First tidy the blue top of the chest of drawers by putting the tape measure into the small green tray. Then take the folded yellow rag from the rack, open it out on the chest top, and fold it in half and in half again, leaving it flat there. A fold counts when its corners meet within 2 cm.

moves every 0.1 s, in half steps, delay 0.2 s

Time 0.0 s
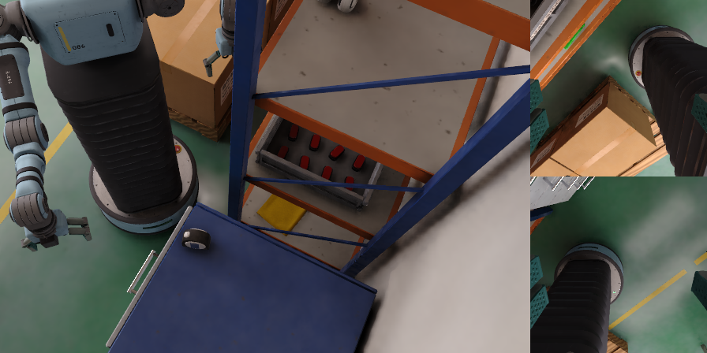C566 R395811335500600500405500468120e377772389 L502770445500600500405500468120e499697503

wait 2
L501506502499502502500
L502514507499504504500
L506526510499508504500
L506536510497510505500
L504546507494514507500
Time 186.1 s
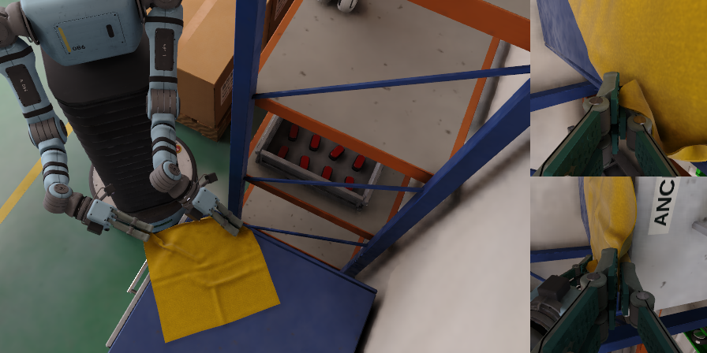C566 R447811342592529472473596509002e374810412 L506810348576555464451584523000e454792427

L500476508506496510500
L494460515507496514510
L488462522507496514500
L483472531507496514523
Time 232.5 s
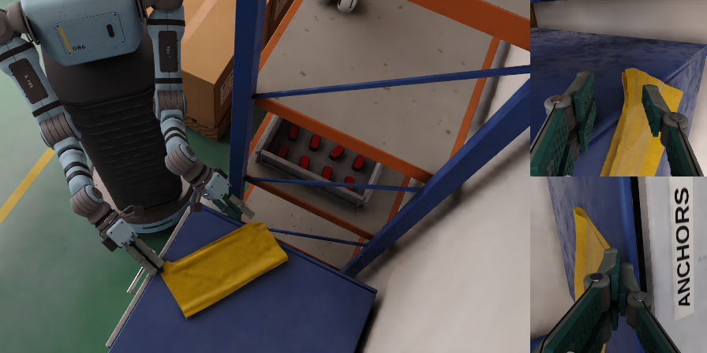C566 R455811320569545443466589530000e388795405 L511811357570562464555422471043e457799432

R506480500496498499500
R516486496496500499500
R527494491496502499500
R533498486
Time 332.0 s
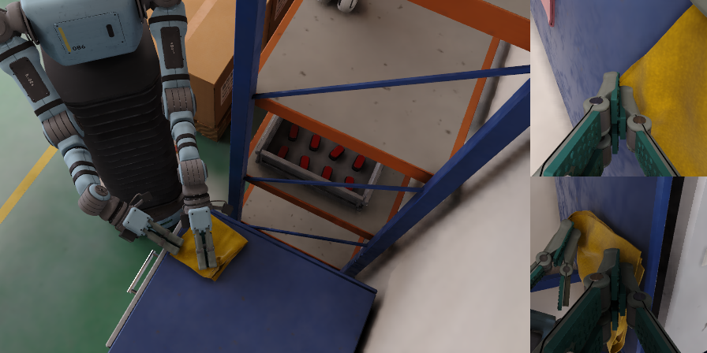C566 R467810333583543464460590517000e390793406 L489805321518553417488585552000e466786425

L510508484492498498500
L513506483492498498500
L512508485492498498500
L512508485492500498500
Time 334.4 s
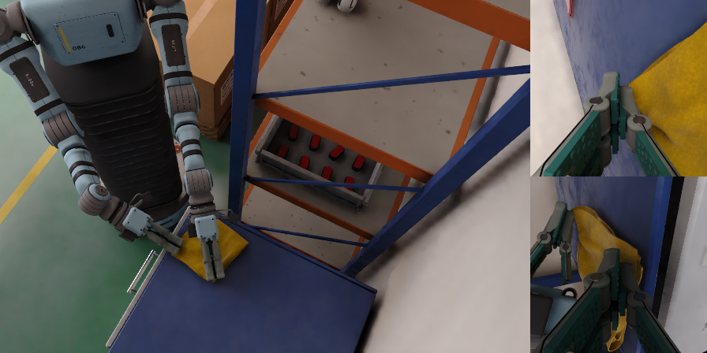C566 R467810333583543464460590517000e390793406 L494803315520545413490589544000e468781423

L502476523512504503500
L501476525512504503500
L501482521510504503500
L502488515508502502500
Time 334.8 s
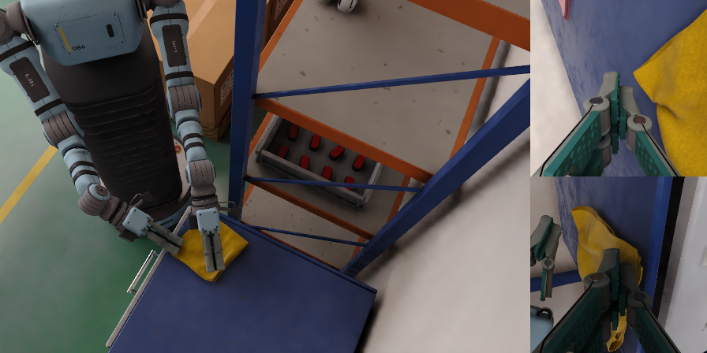C566 R467810333583543464460590517000e390793406 L494798320517552416489585551000e469782424

L500494506
hold
L501502498
hold
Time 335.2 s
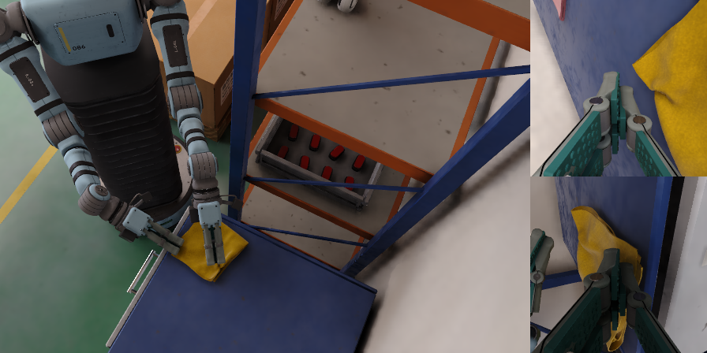C566 R467810333583543464460590517000e390793406 L494796322516555418489583554000e470782424

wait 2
R500502500 L499498502500502500500
R500498500 L500496508502502501510
R500492500 L498492514504502499508
R500484500 L497490520504502499508
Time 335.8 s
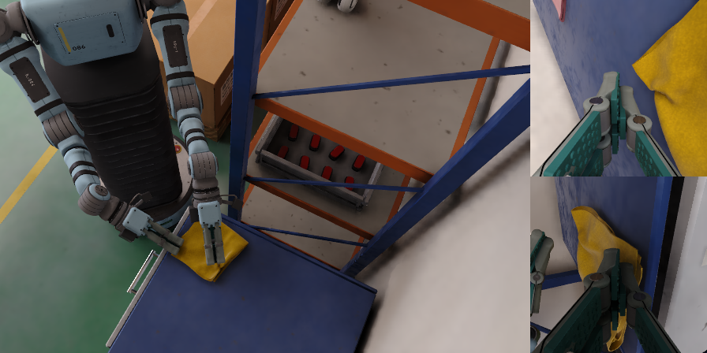C566 R467810333583544464460590517000e390793406 L494796323515555418489583554002e470783425

R500480500 L496488524504504501500
R498478501 L495488526504504501504
R497480503 L496490524506504502500
R493480502500502500510 L494492523506504502504
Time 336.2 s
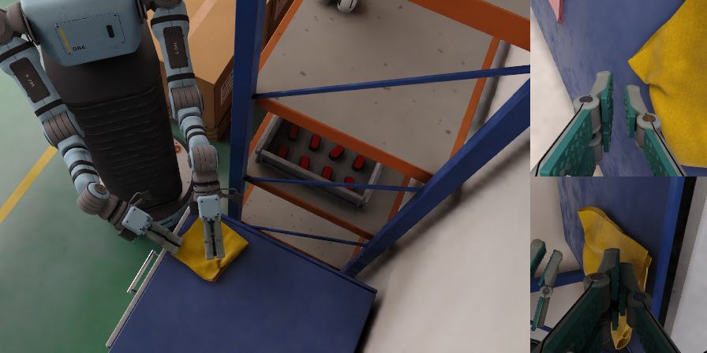C566 R467806333583544465460590518000e391792405 L493794327513558419490582557014e470786426

R484482504500502500509 L494494523
R474480505500502500513 L494496523504502501504
R465480507500504500500 L492498521506504502500
R462482509500504500513 L492498521506504500505
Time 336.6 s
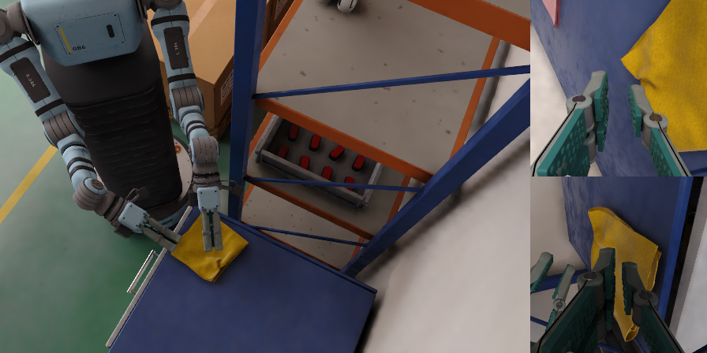C566 R465803334582544464460590518008e391793406 L492792331511559420491580559021e470788427

R461486508500504500500 L492498523504504499500
R463488507500504500508 L490498522504504501505
R465490505501506498500 L490498522
R467490506501506498508 L488500520504504501505
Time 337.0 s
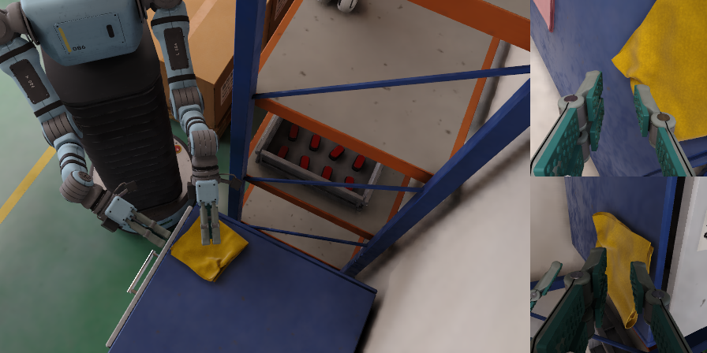C566 R456799336581544460460590519028e387799408 L490792337509562422493578562033e470791429

R465492505500504500500 L488500520
R466492503500504500504 L488500520504504501500
R470494502500504500500 L490500516504502501500
R479496503 L493500511504502501500
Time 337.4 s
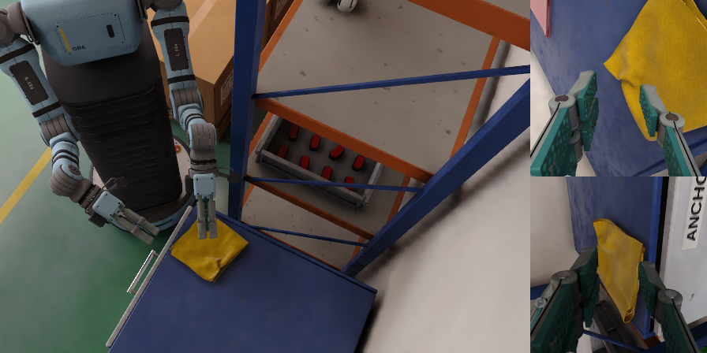C566 R449797337579543457462590521040e384802409 L488792341507563423494577563038e470793430

L497500505
L499500502502500501503
hold
R500500500
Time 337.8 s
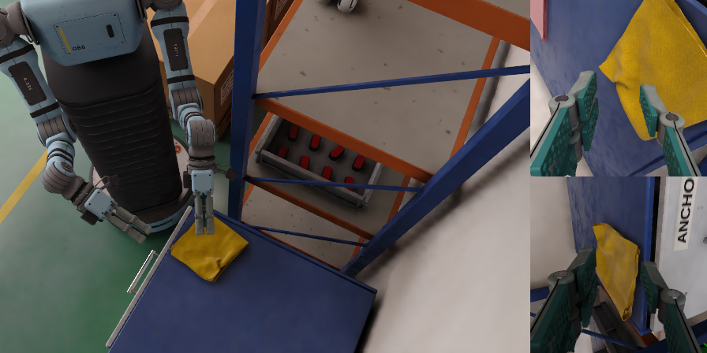C566 R446797337579543456462590521040e382803410 L487792342506565424494576565040e469793430

hold
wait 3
L499498502
hold
hold
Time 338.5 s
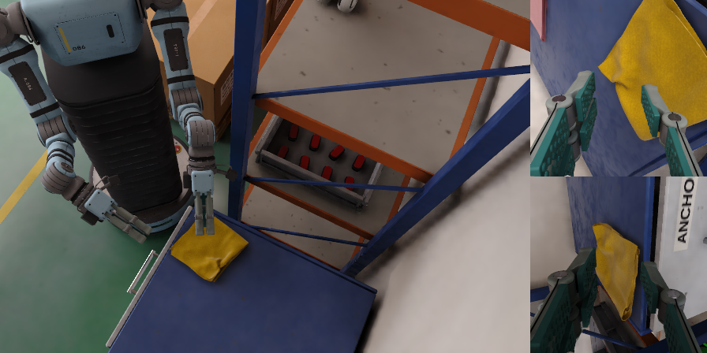C566 R446797337579544457462590521040e382803409 L487792342506565424494576565041e469793430

hold
R496494501500502500504 L499492502498500499503
R490486499500502500513 L499482502496500499511
R482476497500504500500 L497470503494498498500
R476470496501504498508 L495458503492496498510
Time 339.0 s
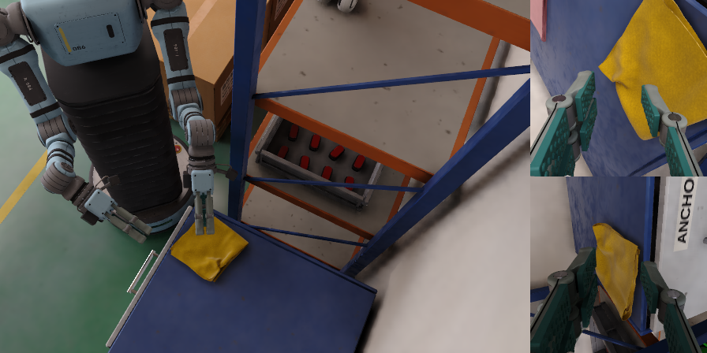C566 R445796337578544456462590522048e382803409 L487791342506564424494577564044e469793430

R474466495499506498500 L495454505492496498500
R474468495498506499509 L495454503492496500510
R474468495498504499500 L495456503492496500500
R477468494499504498510 L495456503492496500510
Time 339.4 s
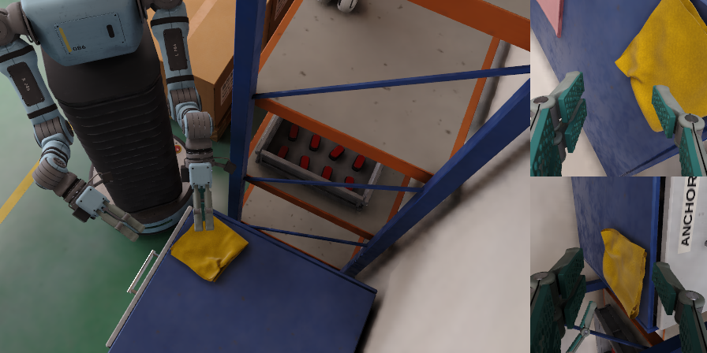C566 R441790336577543453464590522063e380802407 L486782343509560421493580560063e468791428

R477466494501504498500 L497454503492496498500
R477466494500506500510 L498454501492496498509
R475466493498506499500 L498454501492496500500
R477468494499506498505 L496456501492496500505
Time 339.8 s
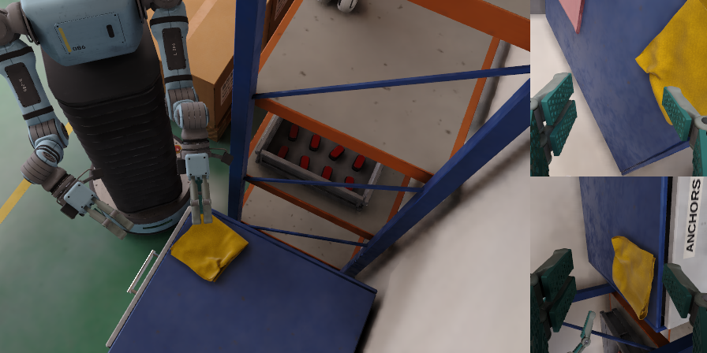C566 R436783335576542451465591523080e377800404 L485773344511556418492583555080e467788426

R480474497 L496466501494496498500
R486484498500502500500 L498476501494498498500
R494490498
L500496500
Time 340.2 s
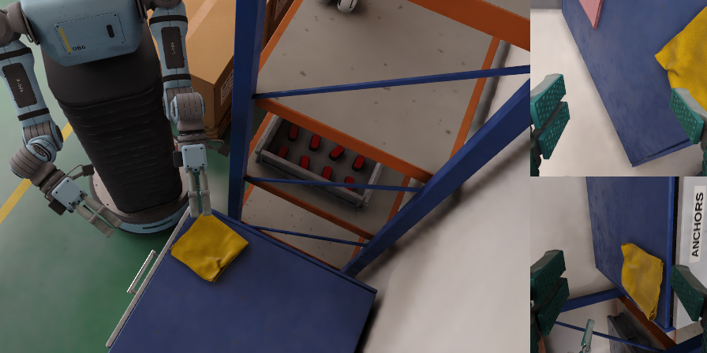C566 R431777334575541448467591524091e375799401 L485765344514552415491586551090e466785425

R502500501
hold
hold
hold
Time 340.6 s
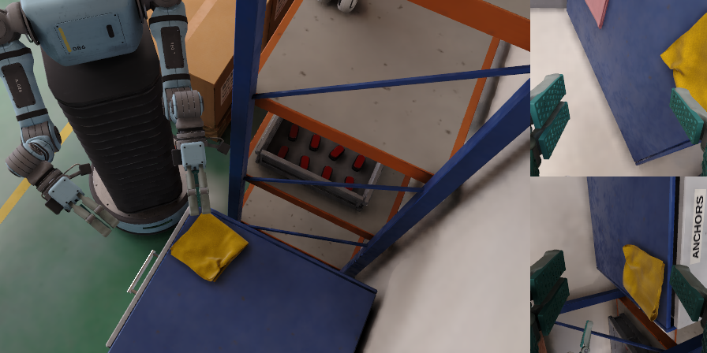C566 R431777333575541447467591524091e375798401 L485764344514550415491586550090e466785425

hold
hold
hold
hold
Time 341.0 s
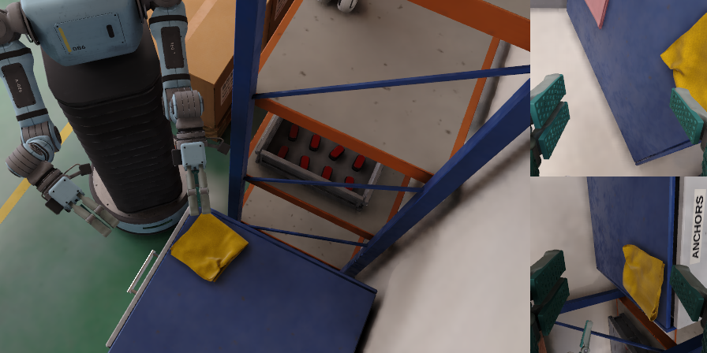C566 R431777334575541447467591524091e375798401 L484764344514550415491586550090e466785425

hold
hold
hold
hold
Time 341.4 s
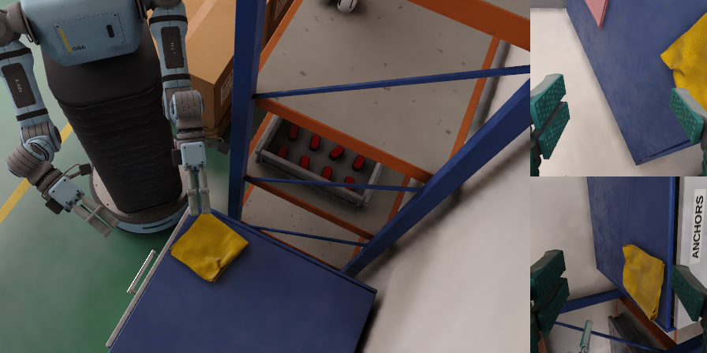C566 R431777333575541447467591524091e375798401 L484764344514550415491586550090e466785425

done
